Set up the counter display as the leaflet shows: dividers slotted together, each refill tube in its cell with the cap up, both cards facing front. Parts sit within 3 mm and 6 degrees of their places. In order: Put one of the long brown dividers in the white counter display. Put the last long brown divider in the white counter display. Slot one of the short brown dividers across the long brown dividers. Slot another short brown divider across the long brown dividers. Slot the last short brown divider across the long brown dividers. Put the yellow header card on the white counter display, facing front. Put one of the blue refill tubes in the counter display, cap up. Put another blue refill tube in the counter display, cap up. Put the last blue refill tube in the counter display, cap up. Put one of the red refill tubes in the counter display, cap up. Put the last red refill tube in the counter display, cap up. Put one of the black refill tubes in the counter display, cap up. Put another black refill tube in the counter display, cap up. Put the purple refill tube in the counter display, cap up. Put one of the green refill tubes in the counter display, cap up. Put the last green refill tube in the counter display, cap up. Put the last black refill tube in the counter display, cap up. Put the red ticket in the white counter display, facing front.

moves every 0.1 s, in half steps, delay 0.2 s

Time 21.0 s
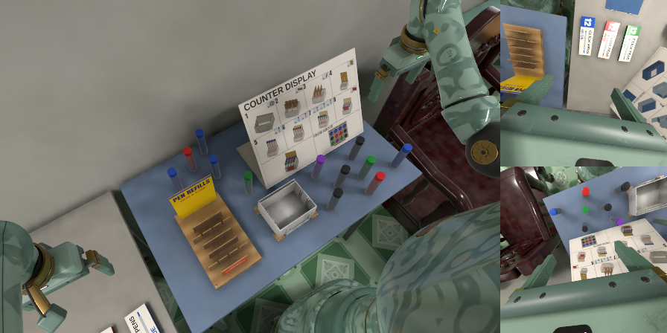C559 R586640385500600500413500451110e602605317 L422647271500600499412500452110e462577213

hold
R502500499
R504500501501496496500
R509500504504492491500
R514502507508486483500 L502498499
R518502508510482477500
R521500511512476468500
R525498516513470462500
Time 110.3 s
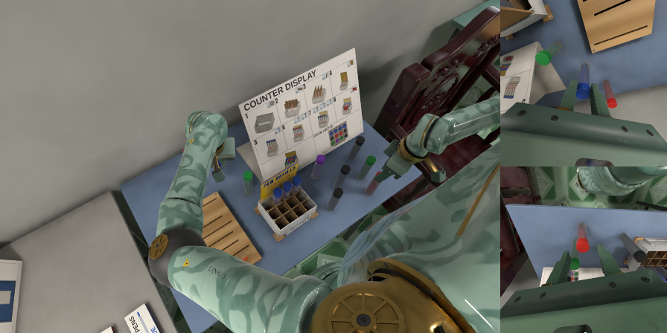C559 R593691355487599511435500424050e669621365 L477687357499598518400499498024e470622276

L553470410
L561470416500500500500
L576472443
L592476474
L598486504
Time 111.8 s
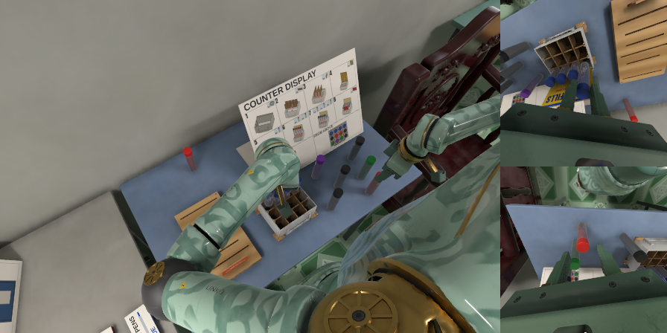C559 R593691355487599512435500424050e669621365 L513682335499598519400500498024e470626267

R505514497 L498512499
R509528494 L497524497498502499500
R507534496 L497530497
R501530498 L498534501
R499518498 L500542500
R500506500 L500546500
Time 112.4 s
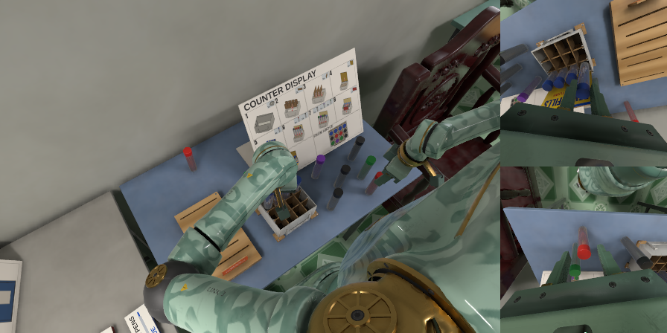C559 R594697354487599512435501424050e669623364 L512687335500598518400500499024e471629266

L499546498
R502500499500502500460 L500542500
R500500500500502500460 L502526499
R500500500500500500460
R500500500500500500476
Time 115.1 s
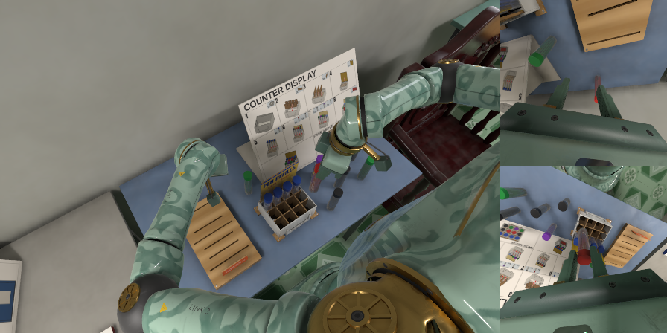C559 R538663338485599506463500407024e606626372 L467685356496592540401500489050e465622263

R476576510 L435498591515496502500
R486556508 L441506583513496501500
R493534504 L462526553509496502500
R499516502 L487542520
R500506500 L501538502
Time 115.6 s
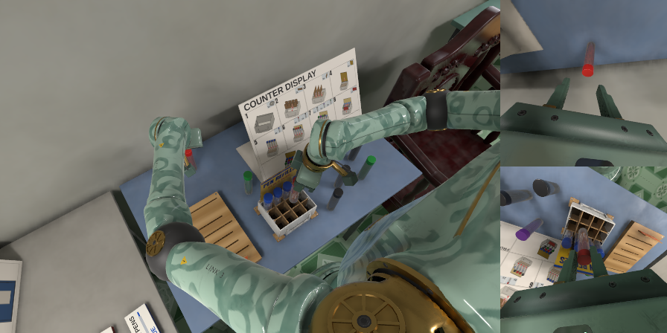C559 R531680340485599506464501407024e606635363 L451687377493587548401500485050e473620283

L502520501
L502508501
hold
R502500499 L502500499
hold
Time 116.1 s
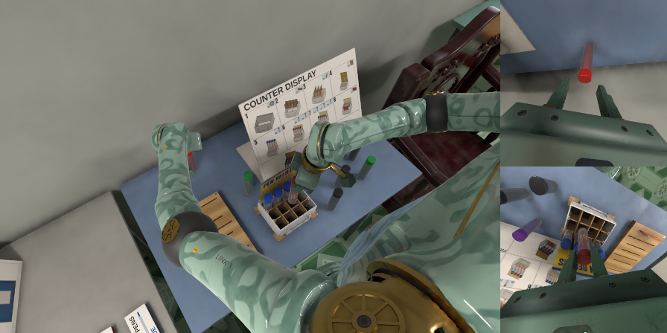C559 R531680340484599506464500407024e606635363 L450692378492587549401499485050e476622285

hold
hold
R502510499 L501512496
R504522499500498500500 L500526494
R504532499 L500534494499500498500
R502536499 L501530498
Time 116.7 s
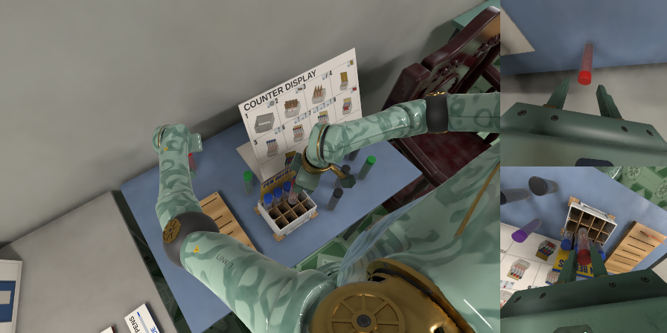C559 R531683340484599506465500407024e607636362 L450695377492587549401499485050e477623286

R501542498 L502520499
R499546498
R500544500 L499500498
R500540500 L499498498502500499460
R502524499 L500500500500500500460
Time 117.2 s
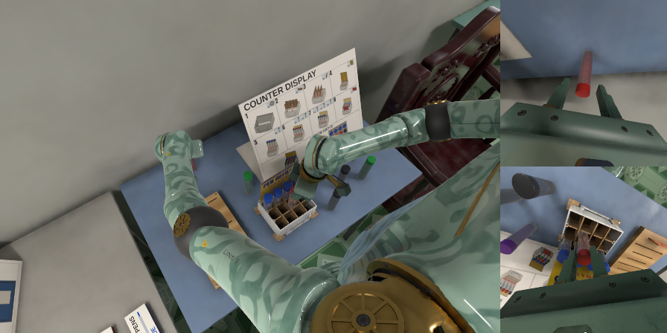C559 R531694340485599506465500406024e609640358 L450700377493587549401500485050e480624288

R502508499 L500500500500500500467
hold
hold
hold
hold
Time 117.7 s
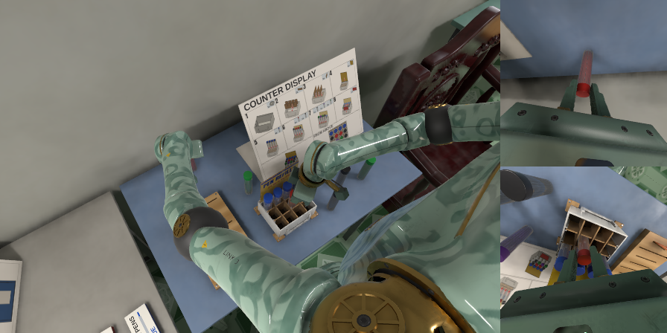C559 R531697340484599506465500406024e609640358 L450700377493587549401500485024e480624288

R500500500499500498515 L503474497
R500500500499500498505 L508448490
L524440465501504502500
R503494497 L547444440501510502500e443496407
R509472496 L560452427500512500500
R518448499500500500521 L564460421499512498500
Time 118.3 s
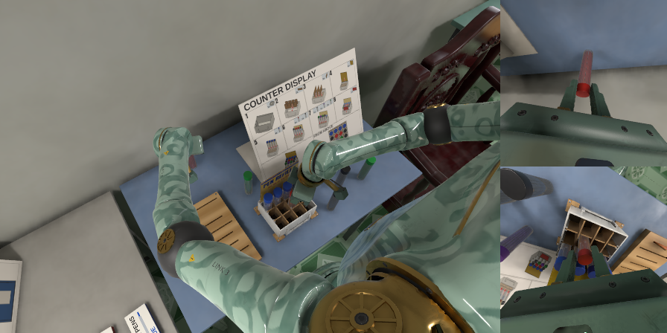C559 R531698340485599506465500406029e609640358 L454690372492586550401499487024e470623273

R541442522500498500500 L568466418499512498500
R562450546500496500500 L568466418499512498500
R577470565500494500500 L571466422500512500500
R583488574500492500500 L572466426498512501500
R584494577500492500500 L577466430498512501500
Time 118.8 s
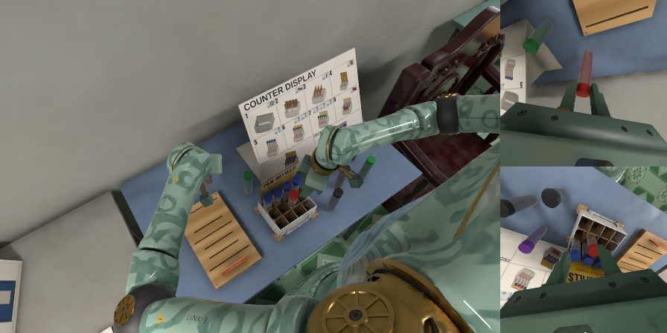C559 R541686346484599506467500406050e621636366 L472680351498586550400500497024e462621251

R582494578500492500500 L583466437500514500500
R582494576500492500500 L589466446500514500500
R582494576502492499500 L594466455498512499500
R582494578502492499500 L599466466498512499500
R582496578500492500500 L605470475500512500500
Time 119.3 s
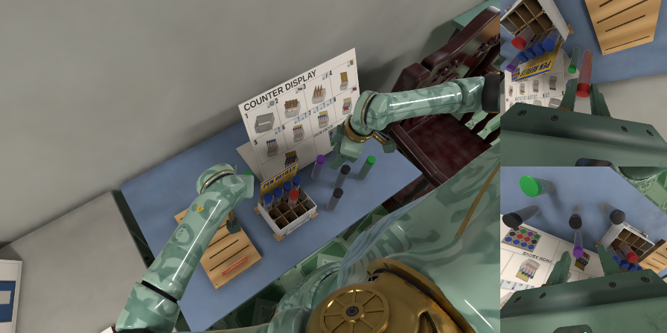C559 R563684367483598505474500403050e647626373 L494671334504587550400499508024e461619242

R582500576500492500500 L607478481500512500500
R576506569500494500500 L600494487500510500500
R549526545500496500500 L571532504500508500500
R519544518 L540568521
R503538503 L519572524
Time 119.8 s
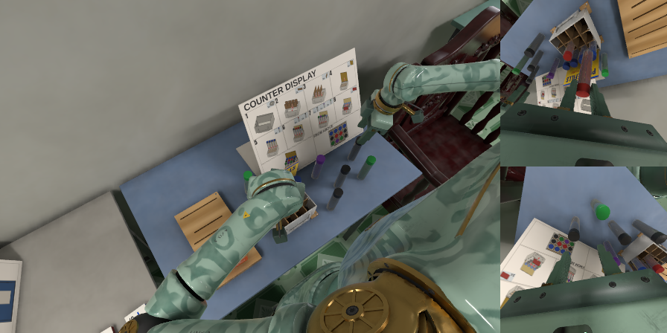C559 R584684387483598504480500402050e664616372 L520666329509587549402499518024e468628250

R500518500 L507556519
R501506498 L501534510
L499516504
hold
hold
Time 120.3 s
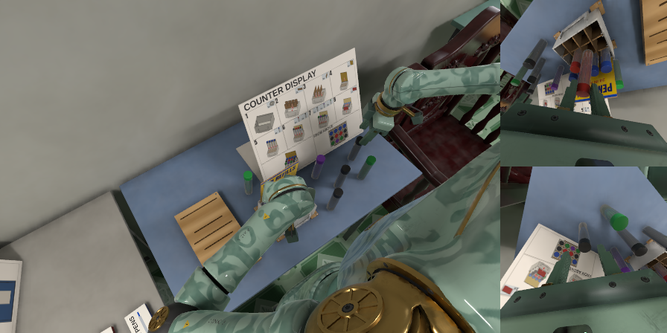C559 R585691387483598503481500402050e663618371 L524681334509587549402500519024e473634251

hold
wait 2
R501514498 L500512500
R503528495 L500524500499500498500
R503534495 L500532500e501502496
R501530498 L500534500
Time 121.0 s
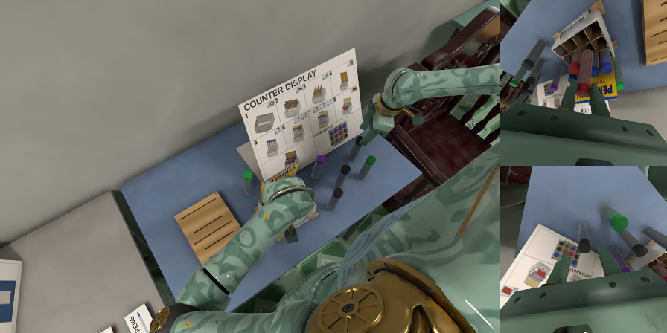C559 R585693387483598504481500402050e663620370 L524683334509587549402500519024e473634251

R502518499 L500542500
L499546498
R500500500 L499548498
R500500500500500500460 L499542498
R500500500499500498460 L501524498
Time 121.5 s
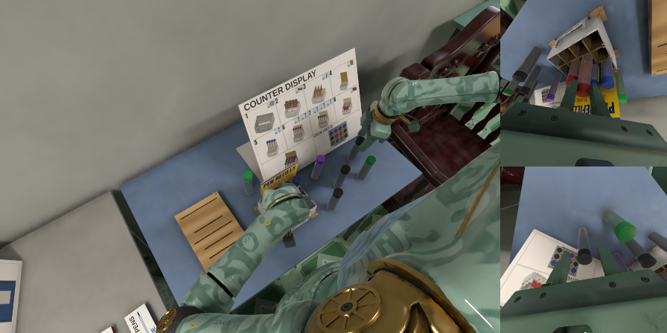C559 R586699387483598503481500402050e662621369 L524693334510587549402500519024e475636250

R500500500500500500460 L502506499
R499500498500500500475
hold
R500500500
hold
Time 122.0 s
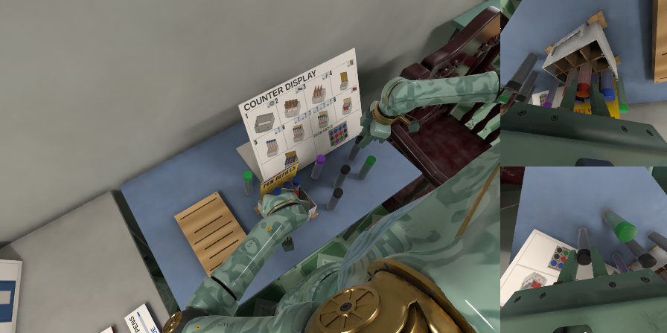C559 R586699387483599503481500402024e662621370 L524699334510587549402500520024e477638250

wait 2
R500472500 L500502500500500500515
R500440500 L500502500500500500505
R500410500
R497396495 L499494498
R484392486 L498474494
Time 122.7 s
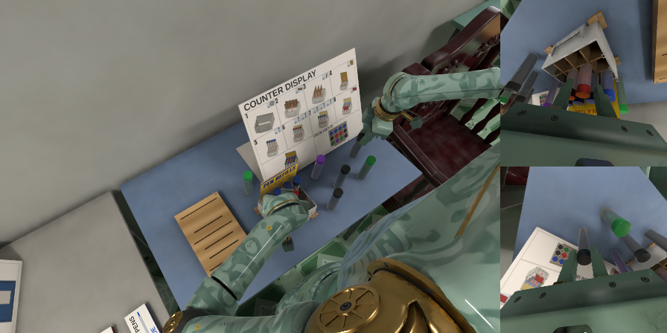C559 R586690387483598504481500402024e664617372 L524699334510587549402500520029e477638250

R469402469 L493456487498500501521
R447430448 L473450474488500503500
R431458431 L449454464476500504500
R420482424 L425470457465500507500
R417496420 L414486456457500509500e455446518
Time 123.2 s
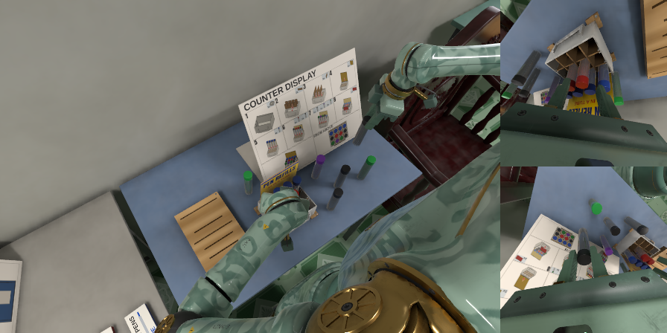C559 R577667379483598504481500402024e657613378 L520690330509589544402500519050e471632248

R417502420 L424494462461500508500
R419502420 L443496471470500506500
R421502419e396532490 L468498481482500503500
R422506421e398530481
R425528435e411534469
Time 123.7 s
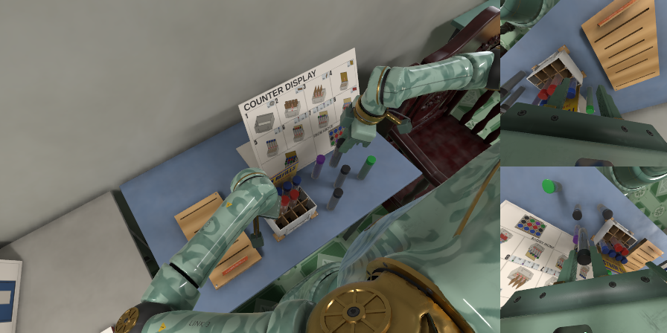C559 R556666357484599504481501402024e630622379 L502687320503599515402500519050e463622251

R432548452
R454558475
R474554494
R490538503
R497518503
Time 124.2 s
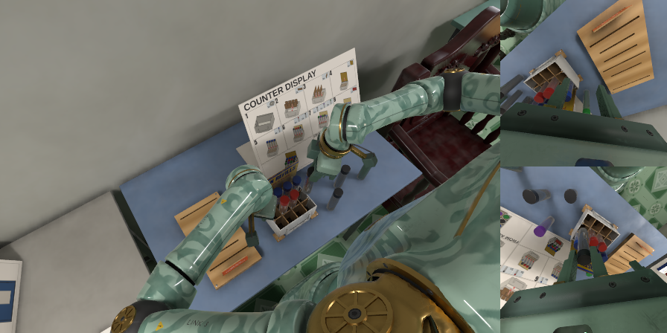C559 R539677344484599504481500402024e614630370 L501687320503599514402500519050e463622251

hold
hold
L500500500
hold
R500500500
hold
